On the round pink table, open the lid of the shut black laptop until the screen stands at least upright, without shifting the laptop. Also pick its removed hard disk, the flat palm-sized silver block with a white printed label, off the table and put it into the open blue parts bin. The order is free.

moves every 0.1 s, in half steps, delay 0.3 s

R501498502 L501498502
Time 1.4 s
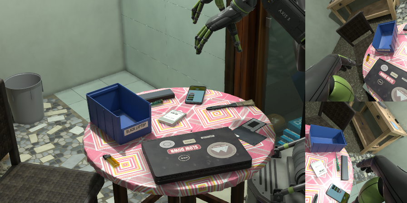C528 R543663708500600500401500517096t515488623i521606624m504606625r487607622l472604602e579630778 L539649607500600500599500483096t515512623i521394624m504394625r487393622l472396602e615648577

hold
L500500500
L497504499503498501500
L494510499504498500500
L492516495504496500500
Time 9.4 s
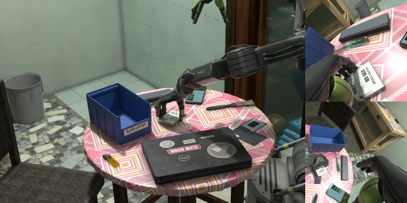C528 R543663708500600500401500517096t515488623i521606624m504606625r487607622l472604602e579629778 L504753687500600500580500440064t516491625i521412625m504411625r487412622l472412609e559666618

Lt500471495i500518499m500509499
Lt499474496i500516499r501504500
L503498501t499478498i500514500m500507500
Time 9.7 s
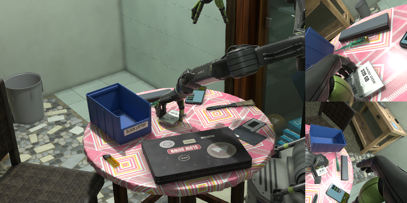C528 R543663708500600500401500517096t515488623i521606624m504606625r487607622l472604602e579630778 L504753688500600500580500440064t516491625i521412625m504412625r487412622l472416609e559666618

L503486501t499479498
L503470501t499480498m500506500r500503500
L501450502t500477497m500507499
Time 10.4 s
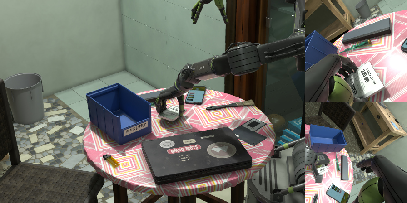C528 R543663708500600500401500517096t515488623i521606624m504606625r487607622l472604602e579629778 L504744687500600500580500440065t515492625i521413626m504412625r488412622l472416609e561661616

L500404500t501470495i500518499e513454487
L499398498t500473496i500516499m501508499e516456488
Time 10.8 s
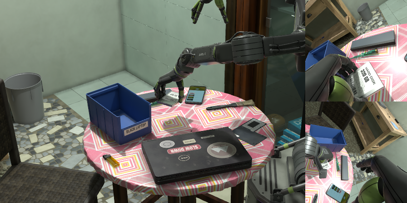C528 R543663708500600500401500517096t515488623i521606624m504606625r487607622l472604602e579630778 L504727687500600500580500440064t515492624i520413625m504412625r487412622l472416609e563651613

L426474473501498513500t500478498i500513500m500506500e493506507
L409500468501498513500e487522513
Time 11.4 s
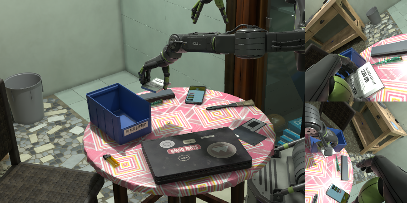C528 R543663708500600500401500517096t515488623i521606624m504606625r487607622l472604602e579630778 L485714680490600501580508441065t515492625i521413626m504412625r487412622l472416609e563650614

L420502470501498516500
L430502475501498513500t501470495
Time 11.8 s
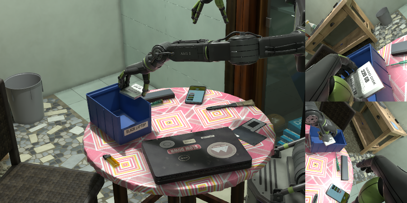C528 R543663708500600500401500517096t515488623i521606624m504606625r487607622l472604602e580630778 L466715673479598502580518442064t515492624i521413625m504412625r487412622l472416609e559658620

Lt501473496
L503494501499500503500t501475497i499515499m500507499
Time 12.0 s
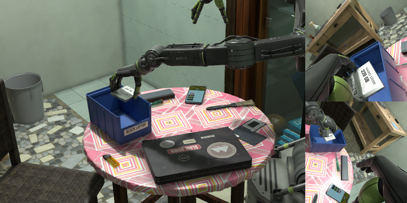C528 R543663708500600500401500517096t515488623i521606624m504606625r487607622l472604602e580630778 L459716670476597503579521443064t515492624i521413625m504412625r487412622l472416609e557662623

Lt501476497i500514499
hold
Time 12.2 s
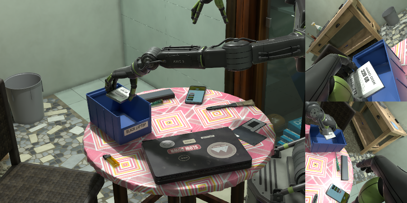C528 R543663708500600500401500517096t515488623i521606624m504606625r487607622l472604602e580630778 L457716670475597503579522443064t515492624i521413625m504412625r487412622l472416609e556663624

L501502502t500477497m500506499r501503500
L503530501
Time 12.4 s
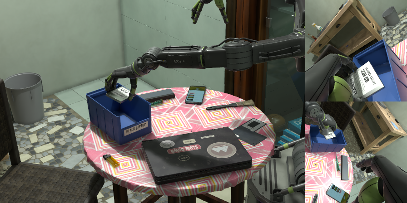C528 R543663708500600500401500517096t515488623i521606624m504606625r487607622l472604602e580630778 L458716670474597502579522443064t515492624i521413625m504412625r487413622l472416609e557663624

L503562501i500513500
L503580501t500477498
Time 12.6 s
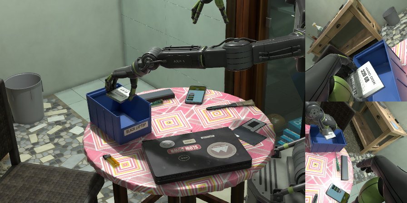C528 R543663708500600500401500517096t515488623i521606624m504606625r487607622l472604602e580630778 L458716670474597502579522443065t515492624i521413625m504413625r487413622l472416609e557663624

L503580501e496544519
L503572501
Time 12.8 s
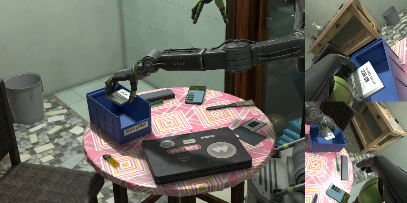C528 R543663708500600500401500517096t515488623i521606624m504606625r487607622l472604602e580630778 L458723670474597502579522443065t515492624i521413625m504413625r488413622l472416609e556667625

L501564502t500475497i500514499
L502556503t501471496i500516499m500508499r500504500
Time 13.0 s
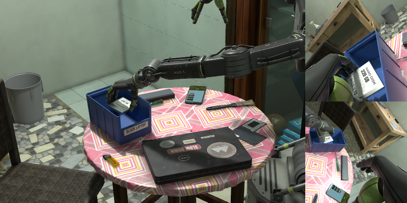C528 R543663708500600500401500517096t515488623i521606624m504606625r487607622l472604602e580630778 L458732670475597502579522443065t515492624i521413626m504412625r488413622l472416609e556672626

L501544502t501470495i499517499
L501532502
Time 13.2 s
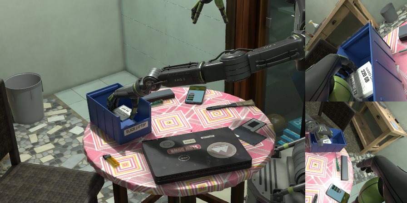C528 R543663708500600500401500517096t515488623i521606624m504606625r487607622l472604602e579630778 L458740670475597502579522443065t515492624i521413626m504412625r488413622l472416609e556676629

L503522501
L503510501t501472496i500516499
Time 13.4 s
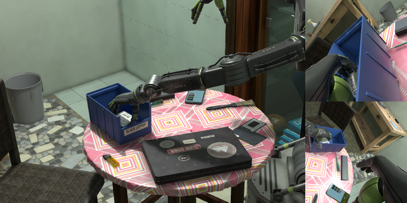C528 R543663708500600500401500517096t515488623i521606624m504606625r487607622l472604602e579630778 L457745670475597503579522443064t515492624i521413625m504413625r488413622l472416609e556681631

Lt500473496m501507499
Lt500475497i500515499r500503500
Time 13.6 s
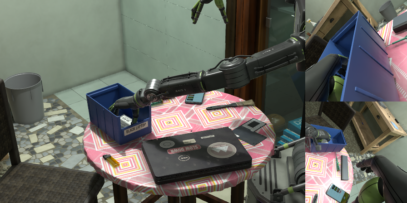C528 R543663708500600500401500517096t515488623i521606624m504606625r487607622l472604602e579630778 L457748670475597502579522443064t515492624i520413625m504412625r488413622l472416609e556683632

Lt500476497i500514499
Lt500482499i500510500m500505500r500502500
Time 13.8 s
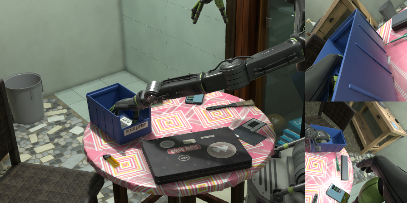C528 R543663708500600500401500517096t515488623i521606624m504606625r487607622l472604602e579630778 L457749670474597502579522443064t515492624i521413625m504412625r487413622l472416609e556684633

Lt500494500i500504500m500502500r500501500
Lt500501500i500499500m500499500r500499500l500499500
Lt500503500i500497500m500497500r500497500l500497500
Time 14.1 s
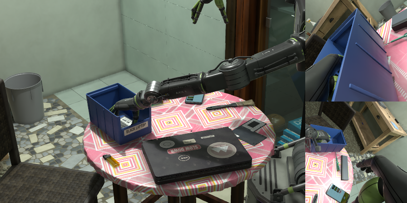C528 R543663708500600500401500517096t515488623i521606624m504606625r487607622l472604602e579630778 L457749670474597502579522443065t515493624i521413625m504412625r487412622l472416609e556684633

Lt500504500i500495500m500495500r500494500
Lt500511499i500491500m500489500r500490500l500488497
Lt500508500i500494500m500494500r500494500
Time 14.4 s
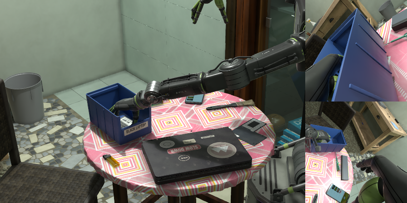C528 R543663708500600500401500517096t515488623i521606624m504606625r487607622l472604602e579630778 L457749670474597502579522443068t515494624i521412625m504412625r487412622l472416609e556684633

Lt500505500
L503494501
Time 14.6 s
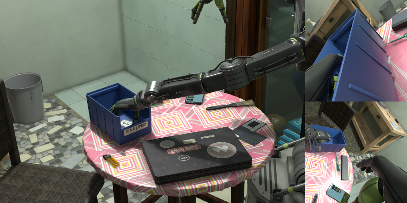C528 R543663708500600500401500517096t515488623i521606624m504606625r487607622l472604602e579630778 L457748670474597502579522443073t515497624i521409625m504408625r487408622l472413609e556683633

L504474502t500499500
L504450502
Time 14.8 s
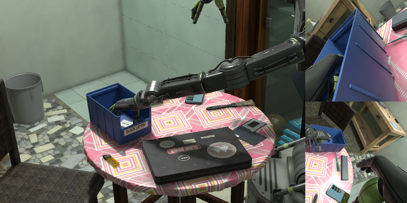C528 R543663708500600500401500517096t515488623i521606624m504606625r487607622l472604602e579630778 L457748670474597502579522443085t515504624i521404625m504403625r487403622l472404607e556683633

L502430499
L502418499e497444481
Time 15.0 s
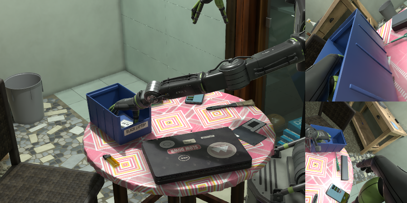C528 R543663708500600500401500517096t515488623i521606624m504606625r487607622l472604602e579630778 L457748670474597502579522443085t515503624i521404625m504403625r487403622l472404607e556682632

L500406500
L501400502
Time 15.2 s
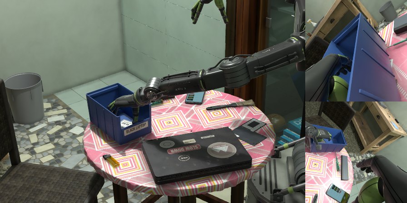C528 R543663708500600500401500517096t515488623i521606624m504606625r487607622l472604602e579630778 L457742670474597502579522443084t515503624i521404625m504403625r487403622l472404606e556678629

L504404502
L503412505
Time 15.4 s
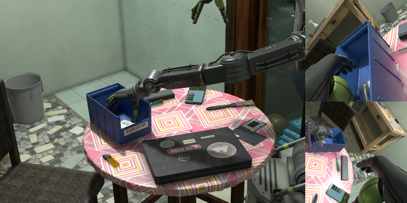C528 R543663708500600500401500517096t515488623i521606624m504606625r487607622l472604602e579629778 L457733669474597502579523443084t515503624i521404625m504403625r487403622l472404606e556670627

L503444505
hold
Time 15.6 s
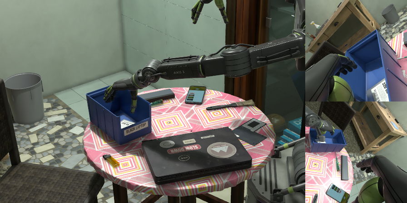C528 R543663708500600500401500517096t515488623i521606624m504606625r487607622l472604602e579629778 L457722669474597502579522443084t515503624i521404625m504403625r487403622l472404606e556665625

L503498501
hold
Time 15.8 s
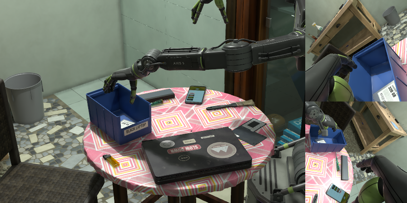C528 R543663708500600500401500517096t515488623i521606624m504606625r487607622l472604602e579629778 L457714670474597502579523443084t515503624i521404625m504403625r487403622l472404606e556662624

hold
Lt500501500i499498500m500506499r500501500
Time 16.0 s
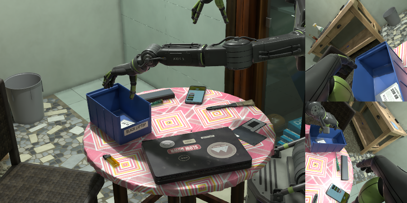C528 R543663708500600500401500517096t515488623i521606624m504606625r487607622l472604602e579629778 L457713670474597502579522443084t515503624i521404625m504403625r487403622l472404606e557662624

Lt500504500i497495500m500527492r500518498l501507502
Lt500507499i495493499m501547471r501544483l503532501
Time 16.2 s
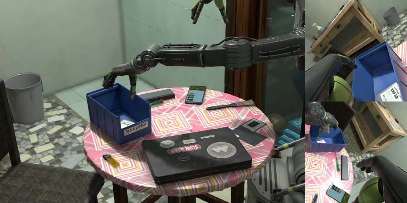C528 R543663708500600500401500517096t515488623i521606624m504606625r487607622l472604602e579629778 L457713670474597502579522443084t515503624i521404625m504403625r487403622l472404606e557662624

Lt500508499i495493498m502544455r502552458l507555481
Lr503536449l506548455
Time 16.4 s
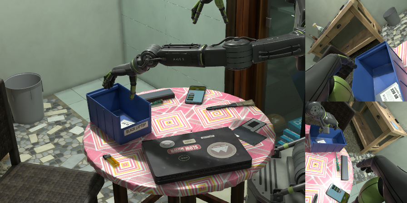C528 R543663708500600500401500517096t515488623i521606624m504606625r487607622l472604602e579629778 L457713670474597502579522443082t515504624i520401625m504412624r487408622l473405607e557662624

Lr501514462l503524455
Lm500502493r501502484l500503473
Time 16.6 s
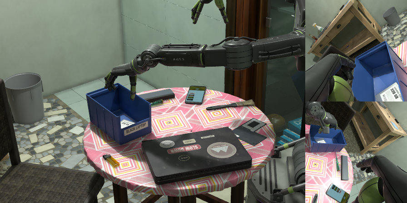C528 R543663708500600500401500517096t515488623i521606624m504606625r487607622l472604602e579629778 L457713670474597502579522443071t515509624i516397625m505449598r488446605l476438608e557662624

Lm500500495r500500495l500499492
Lm500500496
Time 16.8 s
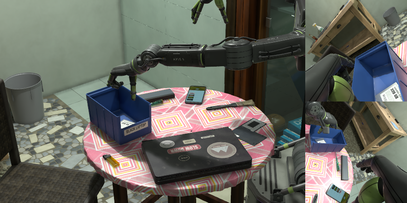C528 R543663708500600500401500517096t515488623i521606624m504606625r487607622l472604602e579629778 L457713670474597502579522443072t515512623i515394624m506456579r490460571l479463570e557662624

Ll501500498
hold
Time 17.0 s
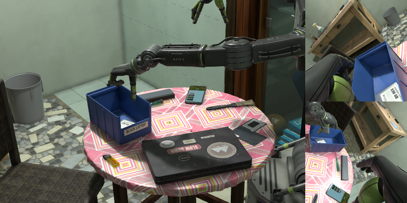C528 R543663708500600500401500517096t515488623i521606624m504606625r487607622l472604602e579629778 L457713670474597502579522443072t515512623i515394624m506457577r490460567l479462563e557662624

hold
Ll500500499
hold
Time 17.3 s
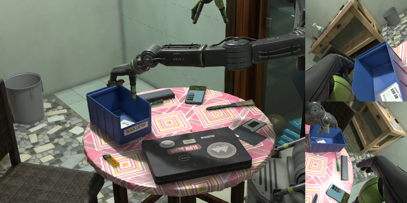C528 R543663708500600500401500517096t515488623i521606624m504606625r487607622l472604602e579629778 L457713670474597502579522443072t515512623i515394624m506456574r490460566l479462561e557662624

L504496500t500496501i500508502l500499499
L521496477503504501500t500489501i500518498l500499499
L544494449505506504500e532494428
L560494427508508505500t500488499i500513491e553498403
L572494419509512504500t500490494i501512485e564514399
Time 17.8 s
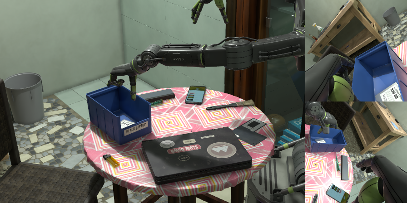C528 R543663708500600500401500517096t515488623i521606624m504606625r487607622l472604602e579629778 L458713669474597503579522443067t515510624i515399625m506456574r490460566l479461560e558662621

L574498415511512503500t500487487e572522405
L574502415510512505500t500488484i500503493
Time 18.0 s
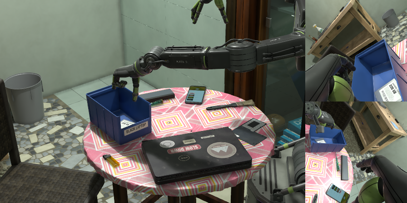C528 R543663708500600500401500517096t515488623i521606624m504606625r487607622l472604602e579630778 L463713663473596505577525441052t515502624i515412622m506456574r490460566l479461560e563661611

L572504415510514505500t500495491i500501498
L570504409509514504500t500497495i499499500
